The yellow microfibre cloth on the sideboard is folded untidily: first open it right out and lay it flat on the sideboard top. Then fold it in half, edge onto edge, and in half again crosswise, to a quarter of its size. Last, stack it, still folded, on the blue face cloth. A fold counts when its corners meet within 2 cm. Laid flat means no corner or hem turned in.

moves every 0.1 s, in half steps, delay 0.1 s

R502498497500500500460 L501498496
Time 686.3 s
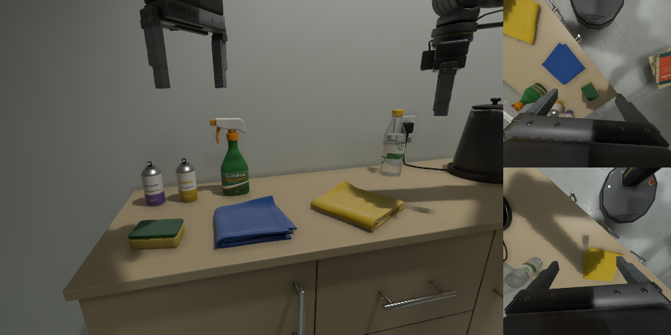C517 R599515383500600500444500417110e671450379 L478498352500600500444500417110e512470292

R496506499500502500460
R486518505500504500460
R477534511500508500460
R468550516502512501460
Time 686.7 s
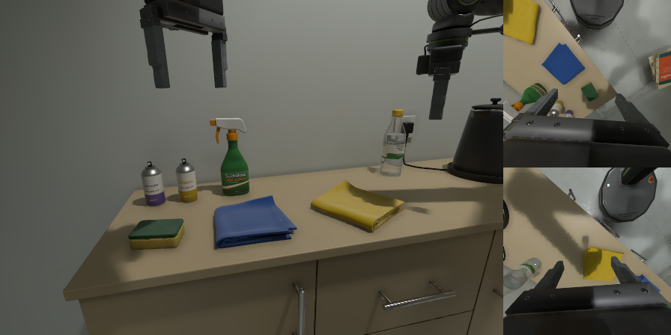C517 R596519385500600499441499420076e669463375 L478498352500600500444500417110e512470292

R460560518502514501460
R457564518501514498460
R456566520501514498465
R456566520501516498500
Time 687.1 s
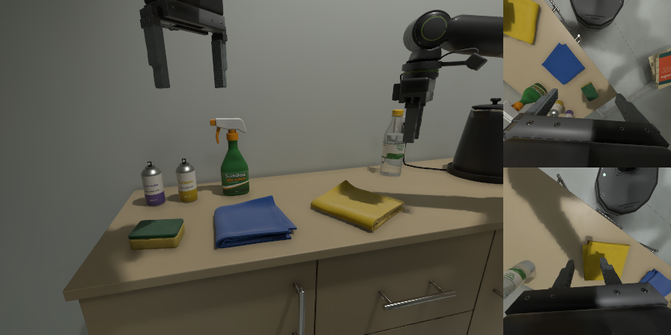C517 R587534390500600499432499426034e655488364 L478498352500600500444500417110e512470292

R456566520502516501500
R456566523502516501500
R459564522503514500500
R461558519503512500500
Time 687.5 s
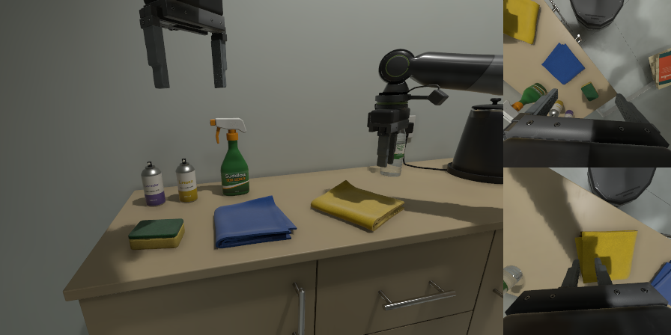C517 R577549395500600500424500435028e640499358 L478498352500600500444500417110e512470292

R468546514502510501500
R477532511502508501500
R489518505502506501500
R497504500
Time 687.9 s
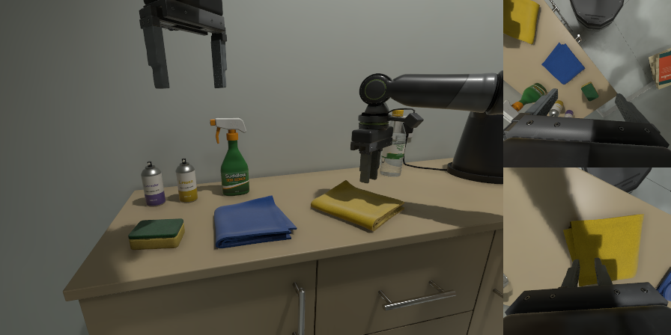C517 R571557398500600500420500440028e632503356 L478498352500600500444500417110e512470292

hold
R500498497500500500500
hold
hold
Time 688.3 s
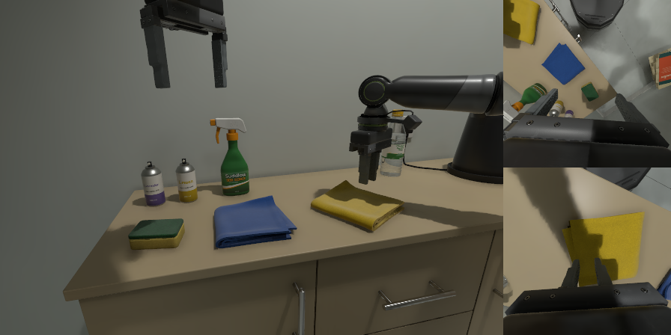C517 R571557398500600500420500440028e632503356 L478498352500600500444500417110e512470292

hold
R502496497
hold
R501496496
hold
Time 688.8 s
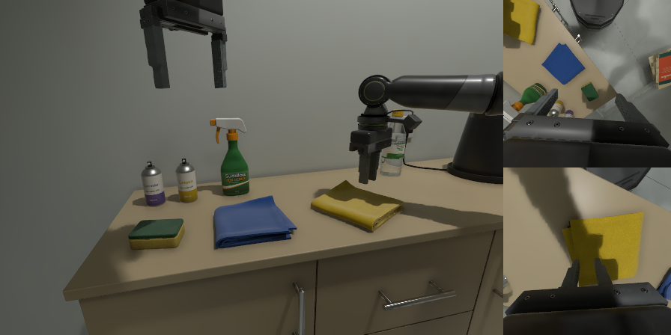C517 R571557398500600500420500440028e632503356 L478498352500600500444500417110e512470292

hold
R501502498
R501518498
R500536497
R500544497
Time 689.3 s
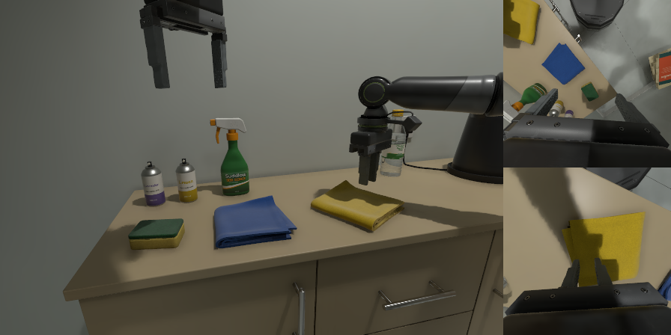C517 R571560398500600500420500440028e631504355 L478498352500600500444500417110e512470292

R500544497
R500538497
R501528498
R501514498
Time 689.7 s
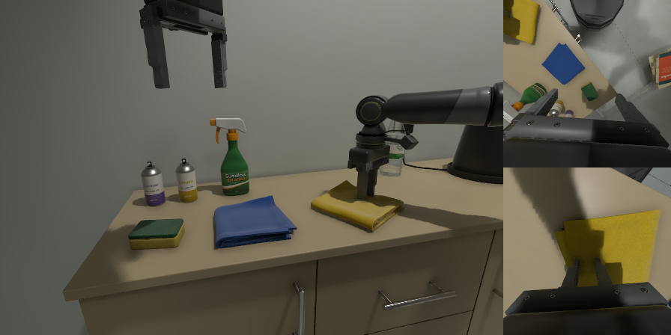C517 R571569398500600500420500440028e629505353 L478498352500600500444500417110e512470292

hold
R501510498
hold
R502508497500500500497
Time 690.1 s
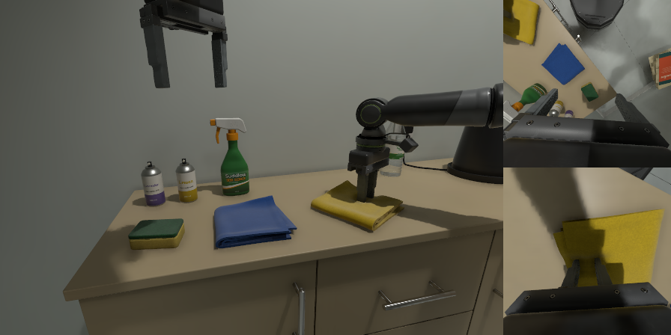C517 R571569398500600500420500440028e628505353 L478498352500600500444500417110e512469292

R502504497
R501502498
R501502498
hold
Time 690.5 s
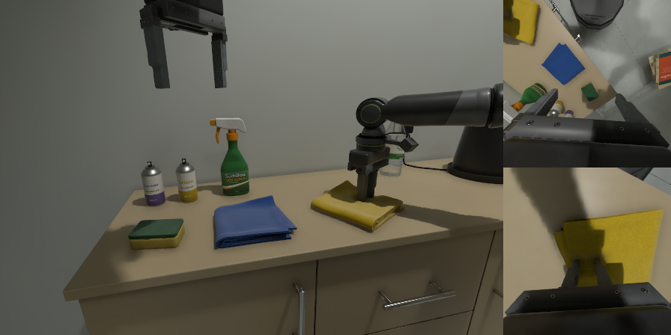C517 R571569398500600500420500440028e629505353 L478498352500600500444500417110e512469292

hold
R502502497500500500497
hold
R502502497500500500497
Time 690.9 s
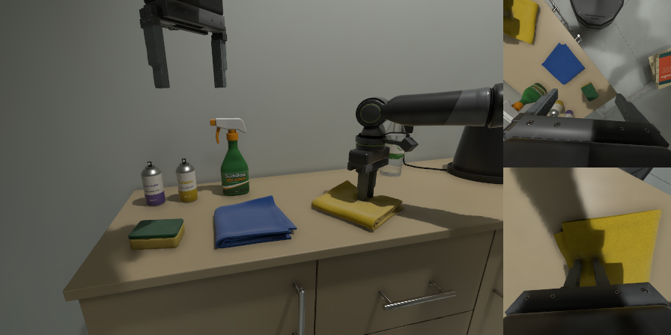C517 R571569398500600500420500440023e629505353 L478498352500600500444500417110e512469292

hold
R502502497500500500497
hold
R501504496500500500497
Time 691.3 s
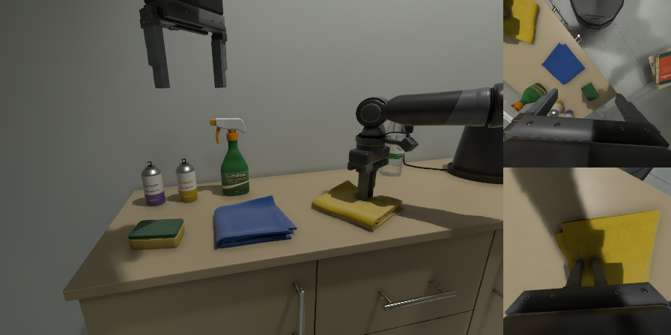C517 R571569398500600500420500440018e629505353 L478498352500600500444500417110e512470292

hold
R502502497500502500497
hold
R501502496500500500497
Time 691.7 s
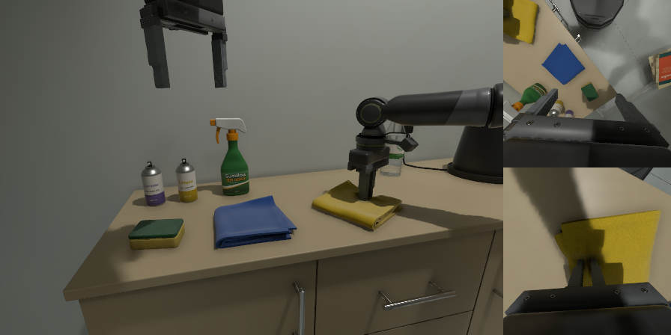C517 R571569398500600500420500440013e629505353 L478498352500600500444500417110e512470292

hold
R502504497498500499497
hold
R502502497500500500497
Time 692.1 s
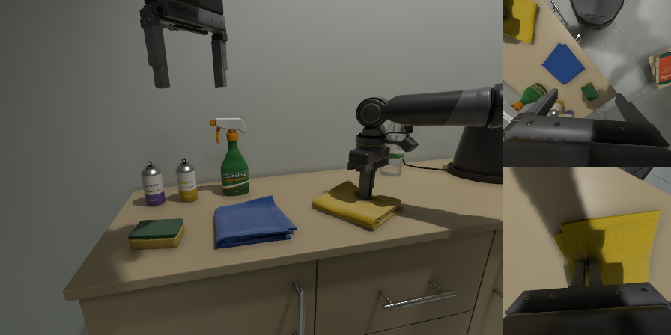C517 R571569398500600500420500440007e628505353 L478498352500600500444500417110e512470292

hold
R502502497500500500527
hold
R502504497
hold
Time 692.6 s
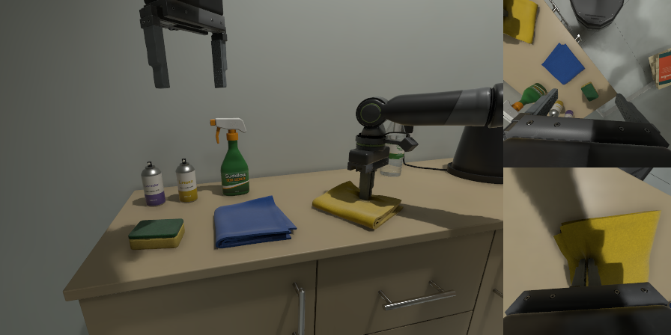C517 R571569398500600500420500440004e629505353 L478498352500600500444500417110e512470292

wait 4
R501504496500500500497
hold
hold
hold
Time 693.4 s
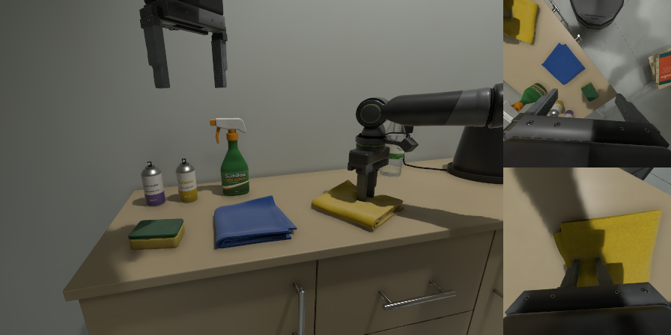C517 R571569398500600500420500440030e629505353 L478498352500600500444500417110e512469292

hold
R502502497500502500497
hold
R502504497498500499497
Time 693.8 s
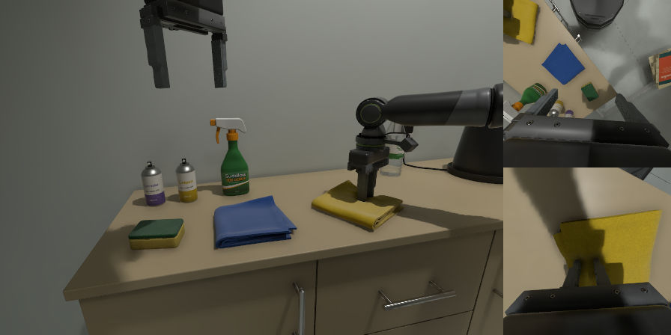C517 R571569398500600501420500440025e629505353 L478498352500600500444500417110e512470292

hold
R502502497500500500497
hold
R502504497500500500497
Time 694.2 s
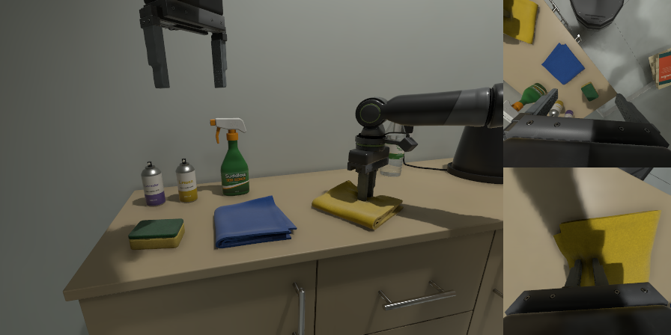C517 R571569398500600500420500440020e629505353 L478498352500600500444500417110e512470292

hold
R501504496500500500497
hold
R502502497500500500497
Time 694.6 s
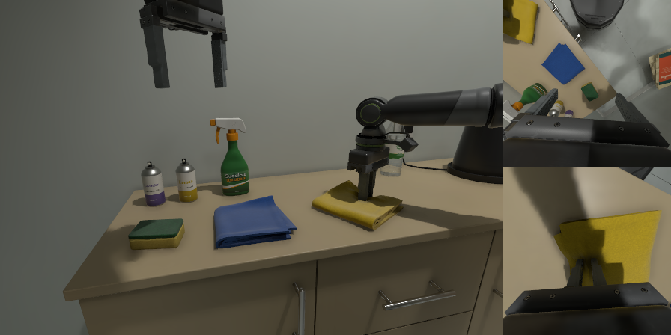C517 R571569398500600500420500440016e629505353 L478498352500600500444500417110e512469292

hold
R501504496500500500497
hold
R502504497498502499497
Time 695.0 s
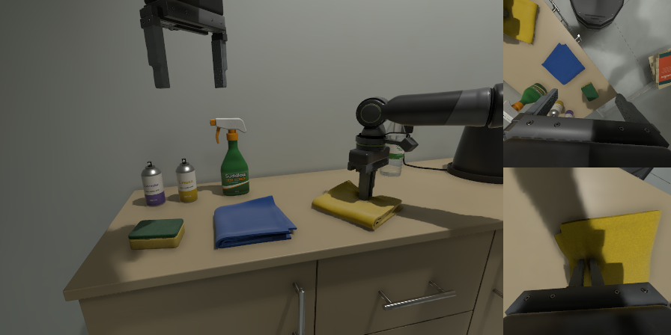C517 R571569398500600501420500440011e629505353 L478498352500600500444500417110e512469292

hold
R502502497500500500497
hold
R502504497
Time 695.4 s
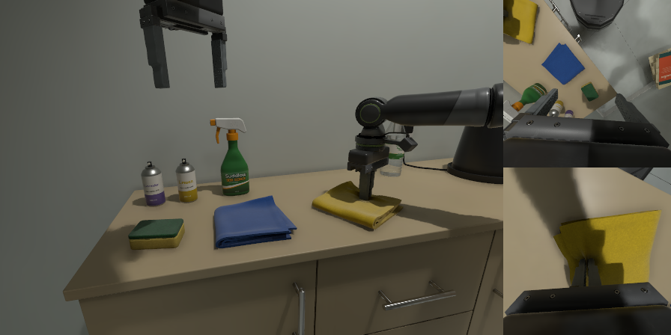C517 R571569398500600500420500440004e629505353 L478498352500600500444500417110e512470292

hold
hold
R501492496500500500507
R499482494
R499478494
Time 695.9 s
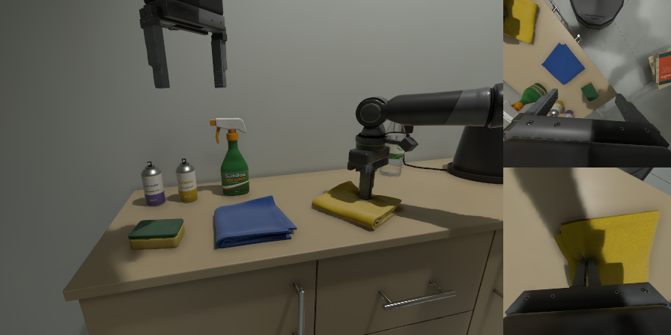C517 R571568398500600501420500440004e629505353 L478498352500600500444500417110e512470292

R499478494
R499484494
hold
R501498498
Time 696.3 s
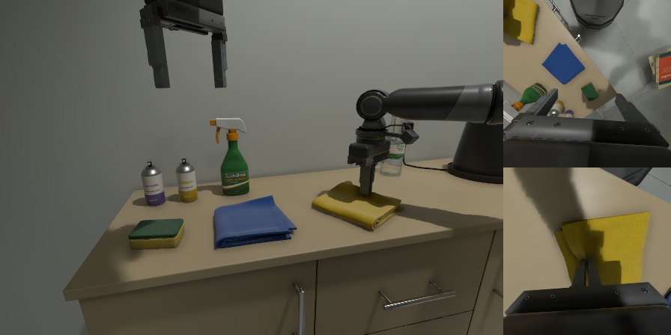C517 R570565397500600500420500440004e630505353 L478498352500600500444500417110e512470292

hold
hold
hold
R500506497
R500516497
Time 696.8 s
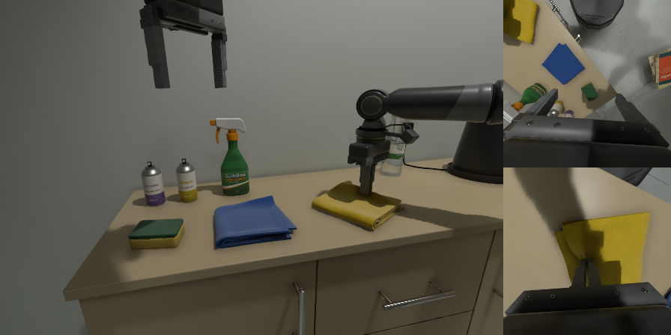C517 R570565397500600500420500440004e629505353 L478498352500600500444500417110e512470292

R501518498
R501516498
R500510497
hold
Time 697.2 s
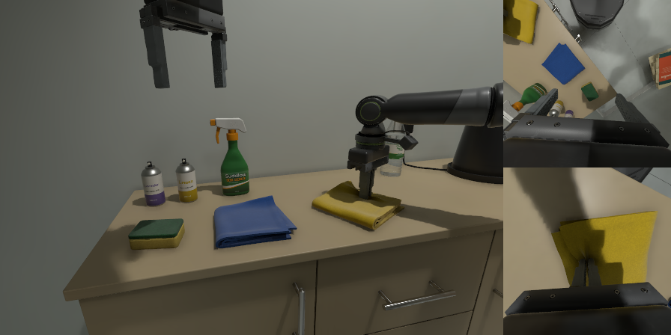C517 R570569397500600500420500440004e628505352 L478498352500600500444500417110e512470292

hold
R501500498500500500530
hold
hold
hold
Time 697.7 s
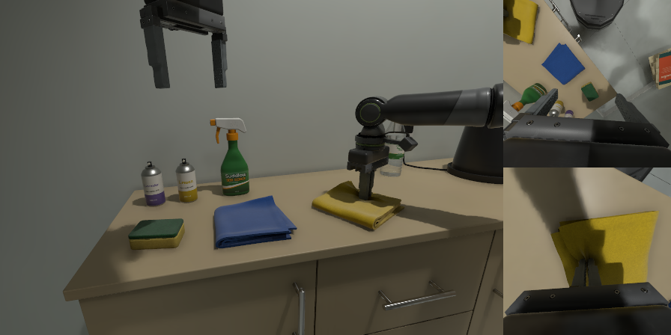C517 R570569397500600500420500440017e628505352 L478498352500600500444500417110e512470292

R501500496
hold
R501502496
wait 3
R501500496500500500497
hold
hold
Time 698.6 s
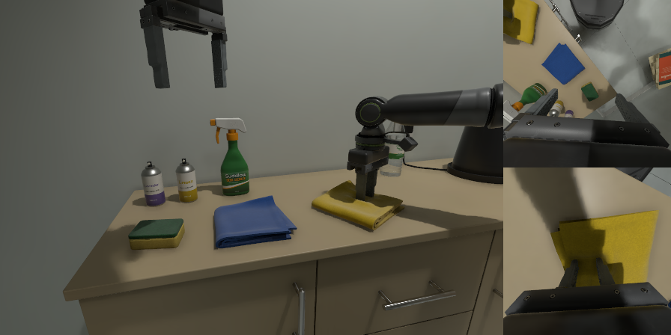C517 R570569397500600501420500440034e628506352 L478498352500600500444500417110e512470292

hold
hold
R502500497500502500497
hold
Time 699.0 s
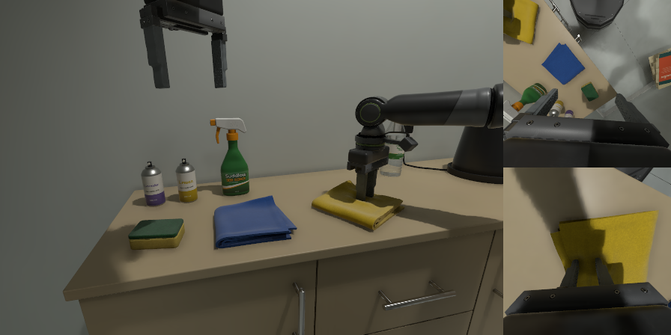C517 R570569397500600501420500440028e628506352 L478498352500600500444500417110e512470292

R501502498500500500497
hold
R501500496500500500497
hold
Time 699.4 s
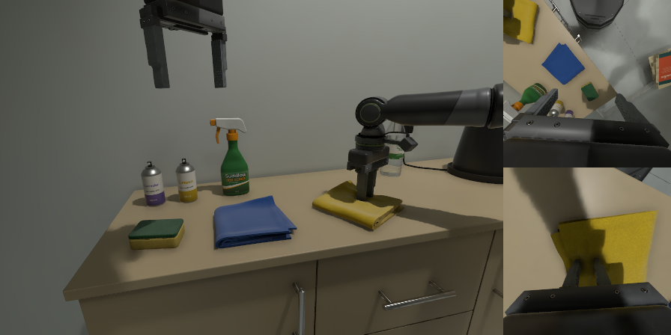C517 R570569397500600501420500440023e628506352 L478498352500600500444500417110e512470292

R502500497500500500497
hold
R500500497498500499497
hold
